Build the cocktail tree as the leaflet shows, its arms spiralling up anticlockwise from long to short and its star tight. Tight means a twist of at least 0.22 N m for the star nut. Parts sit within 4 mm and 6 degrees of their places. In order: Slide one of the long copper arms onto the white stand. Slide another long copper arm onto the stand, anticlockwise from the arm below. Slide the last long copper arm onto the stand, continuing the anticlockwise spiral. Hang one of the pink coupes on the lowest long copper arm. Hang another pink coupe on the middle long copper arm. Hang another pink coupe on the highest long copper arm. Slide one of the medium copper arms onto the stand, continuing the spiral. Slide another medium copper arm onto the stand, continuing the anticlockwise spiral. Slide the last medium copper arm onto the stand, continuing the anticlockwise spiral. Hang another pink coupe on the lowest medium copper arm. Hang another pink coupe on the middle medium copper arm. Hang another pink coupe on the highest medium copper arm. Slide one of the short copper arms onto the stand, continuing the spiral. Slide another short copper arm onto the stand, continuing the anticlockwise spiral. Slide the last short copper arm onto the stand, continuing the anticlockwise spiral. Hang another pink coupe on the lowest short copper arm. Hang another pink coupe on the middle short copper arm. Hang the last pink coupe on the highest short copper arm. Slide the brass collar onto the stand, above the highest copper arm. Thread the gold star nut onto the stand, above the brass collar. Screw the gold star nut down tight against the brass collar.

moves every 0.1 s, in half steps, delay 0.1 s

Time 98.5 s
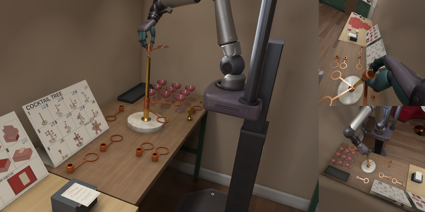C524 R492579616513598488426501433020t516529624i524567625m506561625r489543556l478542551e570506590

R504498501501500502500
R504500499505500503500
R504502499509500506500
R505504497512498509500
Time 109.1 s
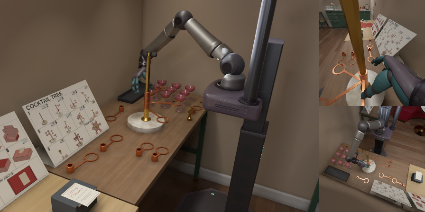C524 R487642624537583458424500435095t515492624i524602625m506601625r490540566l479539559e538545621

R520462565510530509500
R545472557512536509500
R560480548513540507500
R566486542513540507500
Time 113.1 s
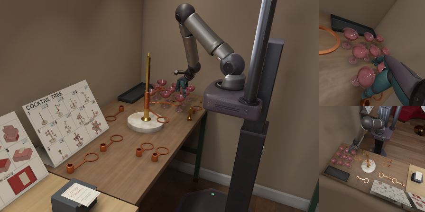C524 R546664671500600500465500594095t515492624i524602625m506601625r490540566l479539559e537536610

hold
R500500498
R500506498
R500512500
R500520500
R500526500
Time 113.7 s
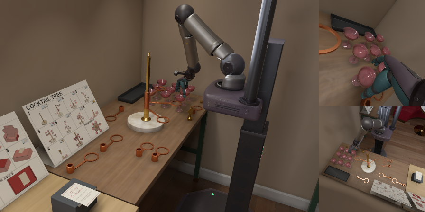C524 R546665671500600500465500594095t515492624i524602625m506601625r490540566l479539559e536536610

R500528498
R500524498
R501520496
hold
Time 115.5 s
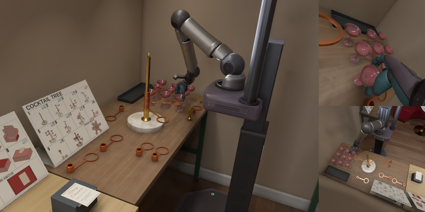C524 R546671670500600500465500594068t515505624i524588625m506587625r490540566l479539559e532543612

Rt500502500i500499500m500499500
Rt500507500i500497500m500498499r500500499l500500499
Rt501513500i500494500m500496499r500500497l501500497
Rt501513500m500495499
Rt501513500i499493500m500493500r500500497
Rt500512500i499492500r500500497l501500497
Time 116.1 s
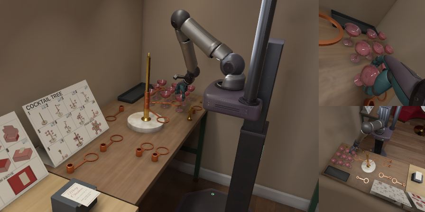C524 R546671670500600500465500594066t515507624i524587625m506587625r490540563l479539557e532543612

hold
R500496498r500500497
R502490499500498500500r500501497l500500498
R502482499
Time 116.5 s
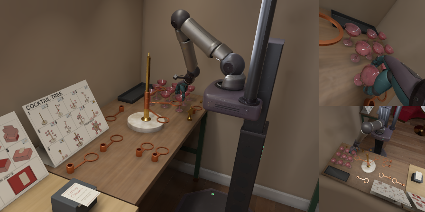C524 R546671670500600500465500594065t515507624i524587625m506587626r490540560l480539554e532543612

R502472500500496500500
R502464500500492500500r500501498l500501499e529460499
R502456500500488500500
R502448500500484500500
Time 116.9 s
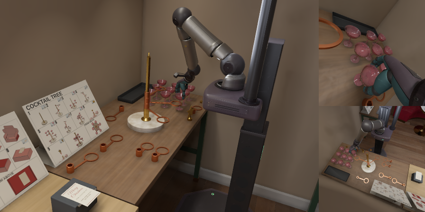C524 R546666670501600500462500592065t515507624i524587625m506587626r490541558l479539552e536537611

R502444499500478500500t501513500r500501499l500501499
R501440496500470500500
R499438496500464502500
R499436498500460502500
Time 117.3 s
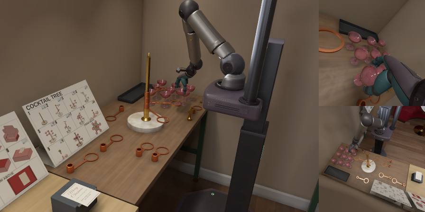C524 R546658670501600500452500588065t515507624i524587625m506587626r490542557l479541551e542530611

R500436498500458502500m500494499r499501499l500501499e577444499
R502436500500458500500
R504436501500458500500
R504438499500456500500
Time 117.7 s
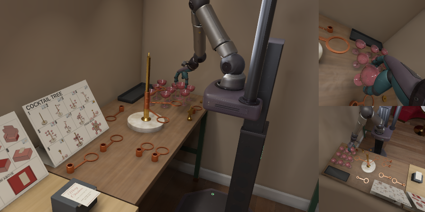C524 R546648670500600500432500574065t515507624i524587625m506587625r490543556l478541551e554520610

R501440494498456500500
R499444489498456500500
R496448484498456500500
R496454476500456500500
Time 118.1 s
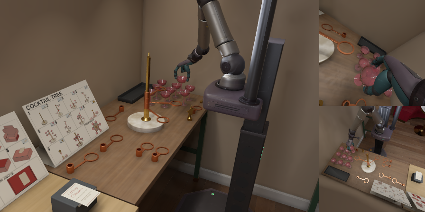C524 R546638670500600500416500554065t515507624i524587625m506587625r490543556l478542550e562515607

R497460470500458500500
R495466464500458500500
R492470459500456502500
R488476451500456502500
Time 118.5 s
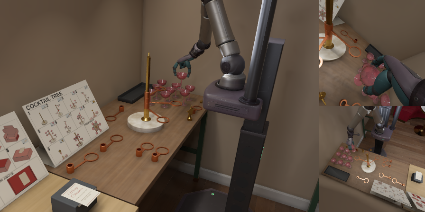C524 R544630664501600500404500528065t515507624i524587625m506587625r490543556l478542550e566511603

R485482445498456501500
R485488438498456500500
R482490433500456500500
R483492431500456500500
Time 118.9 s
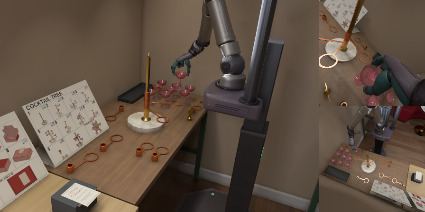C524 R542628657500600500400500505065t515507624i524587625m506587625r490543556l478542550e567510601

R483492430500458500500
R483492431500458500500
R483492431498456500500
R484494434498456500500e497496479
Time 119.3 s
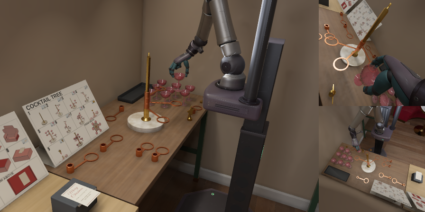C524 R539626645500600501402500480065t515507624i524587625m506587625r490543556l478542550e569508597

R484494432498456500500e498494477
R484494428500458502500e500494475
R479492422500458502500
R476494417500456500500t500513499
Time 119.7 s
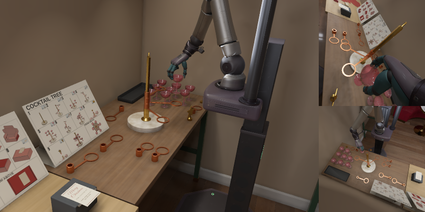C524 R536626634500600500410500456065t515507624i524587625m506587625r490543556l478542550e569507593

R472496414500456500500
R473498411498456500500
R471500406498458500500
R469502403498460500500
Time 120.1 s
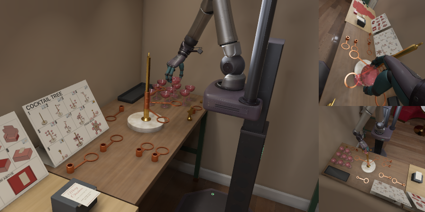C524 R531625619500600500425500434065t515507624i524587625m506587625r490543556l478542550e569505589

R470504401500462500500
R467506403500464502500
R470510401500466502500
R470512401500468502500
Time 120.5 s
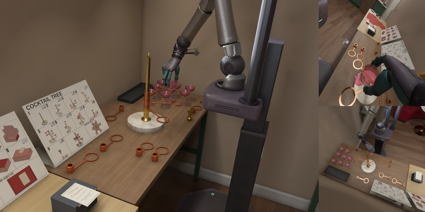C524 R525626603500600500442501419065t515507624i524587625m506587625r490543556l478542550e570505585

R471512406500470500500
R474518415500474500500
R479530430500478500500e461512492
R486542449498484501500e452518500
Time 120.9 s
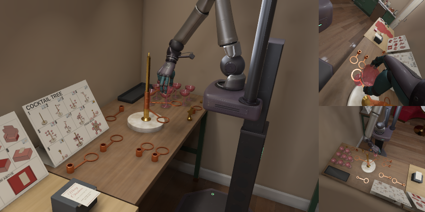C524 R520628587500600501458501409065t515507624i524587625m506587625r490543556l478542550e567505582

R491548469498490501500
R498546485
R501540494
R502530499
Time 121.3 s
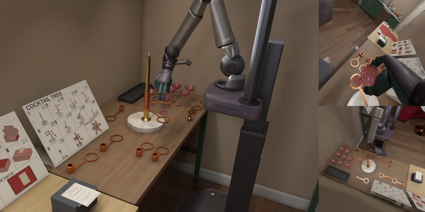C524 R517637580500600500465500406065t515507624i524587625m506587625r490543556l478542550e558509583

R502522499
R502512500
hold
R502500500
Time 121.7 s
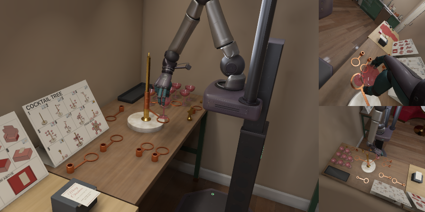C524 R517641579500600500465500406065t515507624i524587625m506587625r490543556l478542550e555511585

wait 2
R503500503
R502502507
R502504507
R503506503
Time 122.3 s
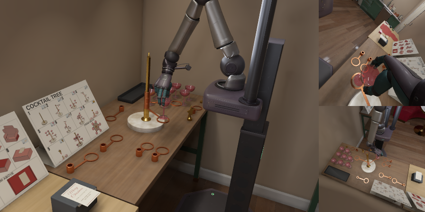C524 R517641580500600500465500406065t515507624i524587625m506587625r490543556l478542550e555511585

R504508501
R504512501
R502512500
R502514500
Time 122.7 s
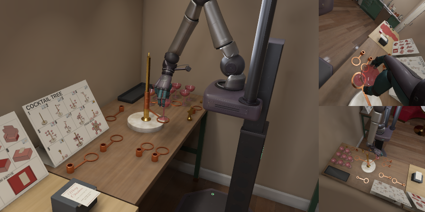C524 R517643580500600499465500406065t515507624i524587625m506587625r490543556l478542550e553512586

R502512500
R502512500
R502514500
R502514500
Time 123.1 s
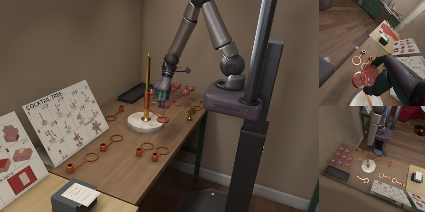C524 R517646580500600500465500406065t515507624i524587625m506587625r490543556l478542550e551514588

R502516500
R504516501
hold
hold
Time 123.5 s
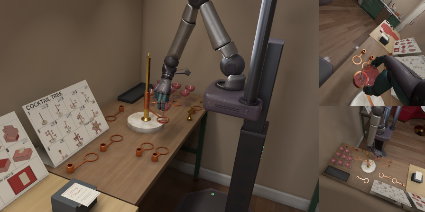C524 R517649580500600500465500406065t515507624i524587625m506587625r490543556l478542550e549515589

hold
R502500499
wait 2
R502502500
R502508500
R501516502
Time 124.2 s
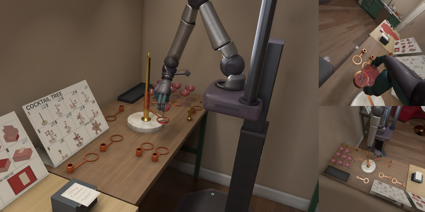C524 R517649580500600500465500406065t515507624i524587625m506587625r490543556l478542550e548516589

R502522500
R502528500
R502536499
R502538499
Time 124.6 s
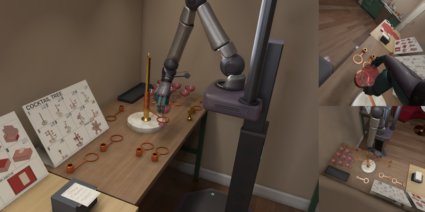C524 R517654580500600499465500406065t515507624i524587625m506587625r490543556l478542550e544519592

R502540499e465530514
R502534500e470528511
R502530500e475524510
R502520500e485518509
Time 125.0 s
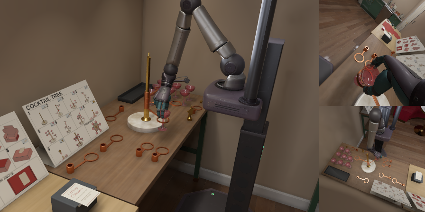C524 R517660580500600499465500407065t515507624i524587625m506587625r490543556l478542550e540523594

R502514500e490512508
R504510501e492508506
R504508501e494508507
R504506501
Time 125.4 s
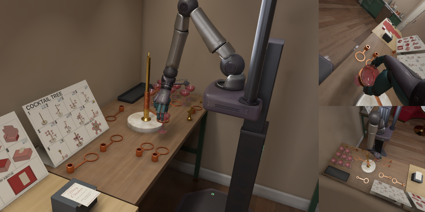C524 R517663580500600500465500406065t515507624i524587625m506587625r490543556l478542550e538526596

R502504500
hold
hold
R501500502
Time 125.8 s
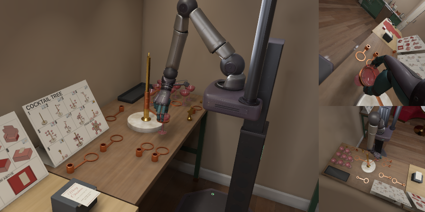C524 R517664580500600500465500406065t515507624i524587625m506587625r490543556l478542550e537527596

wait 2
Rt500506500i500496500m500497500
Rt500499500i499500500m500499500
Rt500498500i500502500m500502500
R502500500t500496500i500504500m500504500
Rt500489500i500510500m500510500r500499502l500499501
Rt500486500i500512500m500515500r501497503l501498505
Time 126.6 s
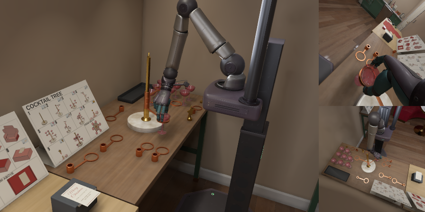C524 R517664580500600500465500406069t515505624i524590625m506590625r490543556l478542550e537527596

Ri500507501m500510500r500498506l500499504
Rt500496500i500504500r500499504l501498504
Rl500499504
Rm500499500r500500502l501499504
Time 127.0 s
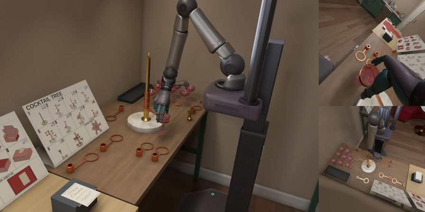C524 R517664580500600500465500406096t515491624i524602626m506602626r490540561l478540555e537527596

Rr500500502l500501503
Ri500502499r500500502l501500502
Rr500500502l500500501
Rr500500502
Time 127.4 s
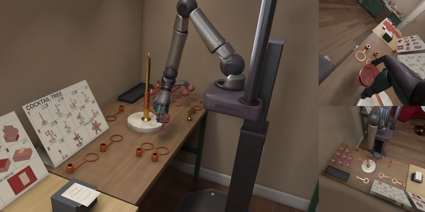C524 R517664580500600500465500406093t515492624i524598627m506602626r490540564l479539559e537527596

Rr500500502
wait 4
R501500502
hold
hold
Ri500505498
Ri500506498
hold
R502496500i501505498
R504490499i501503499
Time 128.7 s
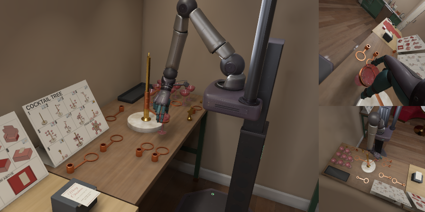C524 R517664580500600500465500407093t515492624i523599626m506602626r490540566l478539559e537527597

R504480499
R504466499i500503499
R502450500
R501430502
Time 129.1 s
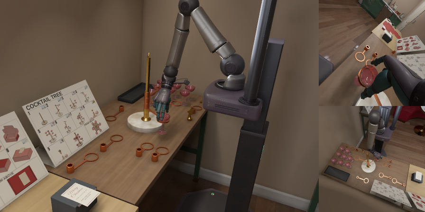C524 R517659580500600500465500407093t515492624i523598627m506602626r490540566l478539559e541523594

R502414509
R508406525500506500500
R515408547500512498500
R522430576500520498500e559462486
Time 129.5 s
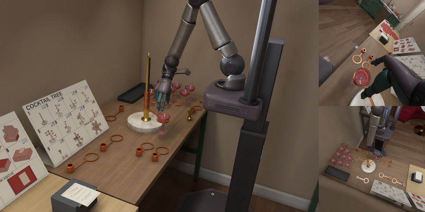C524 R518644584500600500462500408093t515492624i523598627m506602626r490540566l478539559e553513589

R527452596500524500500e538480506
R530474609500526500500e521494522
R533484614500528500500e512502532
R533490614500528500500
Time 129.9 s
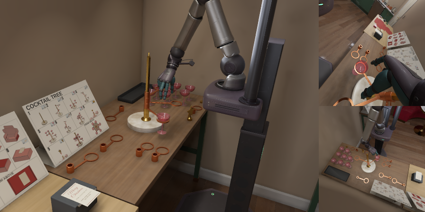C524 R522638598500600500451500413093t515492624i523598627m506602626r490540566l478539559e557510590

R530490615500528500500
R526490614500528500500
R522492615500530498500
R516496616502530499500
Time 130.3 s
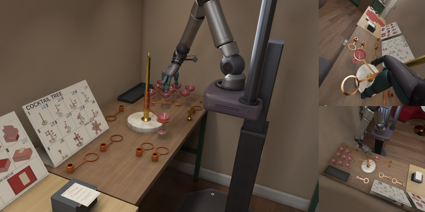C524 R526637618500600499437499423093t515492624i523598627m506602626r490540566l478539559e559512596

R511500618502528500500e488528548
R506502621502528500500e485532552
R504502623500528500500e484536556
R498504621500528500500e486540556
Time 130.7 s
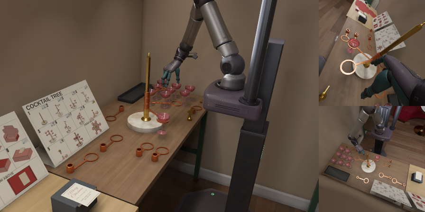C524 R528637638500600500424500435093t515492624i523598627m506602626r490540566l478539559e557516605

R493506622500528500500e485544558
R488508619502526500500e486546556
R487510616502526500500
R486516612502526500500
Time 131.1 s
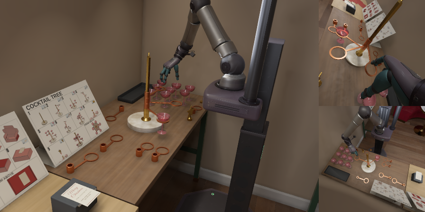C524 R526638662500600500414500449093t515492624i523599627m506602626r490540566l478539559e554525617

R487526608502526500500
R486548595502524500500
R488570579502520500500
R490586553e484574554
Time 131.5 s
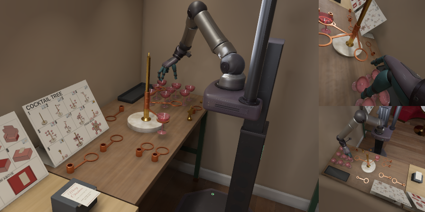C524 R524645679501600500408500462093t515492624i523599627m506602626r490540566l478539559e553536627

R494590530502508500500e485570544
R497582512e488558532
R500568502e494546525
R502548500e495534519
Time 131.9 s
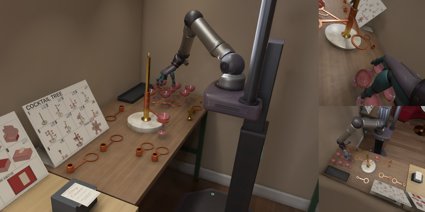C524 R523660683501600500406501465093t515492624i523599626m506602626r490540566l478539559e551546634

R500532500
R500518498
hold
hold
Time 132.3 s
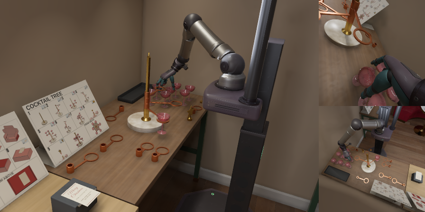C524 R523664683500600500406500465093t515492624i523599627m506602626r490540566l478539559e550549635

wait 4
R501498496
hold
hold
R499498498
hold
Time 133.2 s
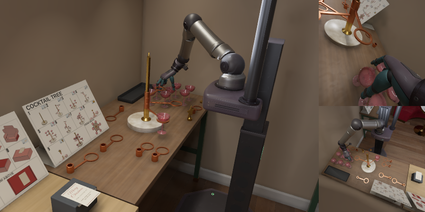C524 R523664683500600500406500465093t515492624i523599626m506602626r490540566l478539559e550549635

R500498498
hold
R502500500
R500504502
R498510501
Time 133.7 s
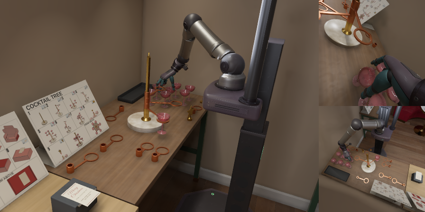C524 R522664683500600500406501465093t515492624i523599626m506602626r490540566l478539559e550549636

R498518501
R497524503
R500528502
R500526500
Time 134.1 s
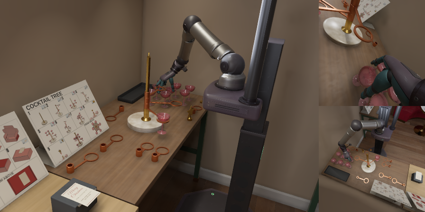C524 R522667684500600500406501465093t515492624i523599626m506602626r490540566l478539559e550551637

R500518498
R500510498
hold
hold
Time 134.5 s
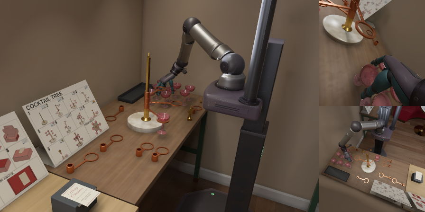C524 R522671684500600500406501465093t515492624i523599627m506602626r490540566l478539559e550554638

hold
Rt500505500i500501499m500496500
hold
Rt500504500i500501499m500496500
Rt500504500m500495500
Rt500505500i501504498
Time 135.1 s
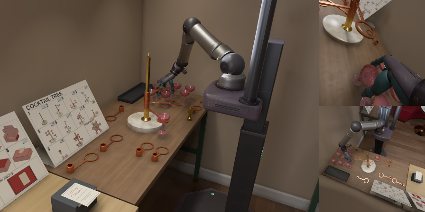C524 R522671684500600500406500465084t515497624i523595627m506597626r490540566l478539559e550554638

Rm500495500
Rt500504500i501509498m500495500
Rt500504500m500495500
Rt500504500m500495500
Rt500504500i500504499m500495500
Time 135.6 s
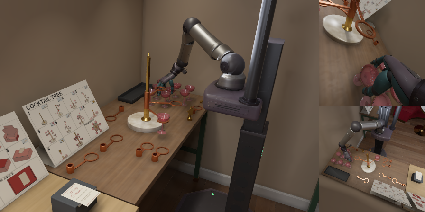C524 R522671684500600500406500465076t515504625i524601626m506589625r490540566l478539559e550554638

Rt500501500m500495500
Rt500502500i500501500m500499500
Rt500507500i500497501m500498499r500500498l501500499
Rt500512500i499494502m500496499r500500497l501500497
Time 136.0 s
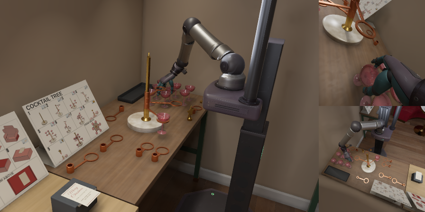C524 R522671684500600500406500465075t515505624i524602626m506588626r490540565l479539559e550554638

Rm500494499
Rt500510500i500496501m500492499r500500497l501500497
Rm500491499r500500497l501500497
hold
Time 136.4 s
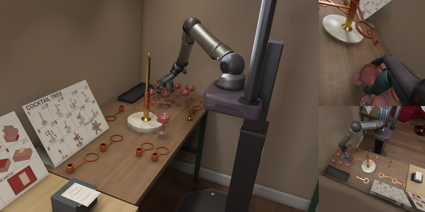C524 R522671684500600500406501465069t515508625i523597627m506589625r490540562l479539556e550554638

Rr500500497l500500498
Rl500500498
hold
Rr500501498l500501498
R500494498
R500490498
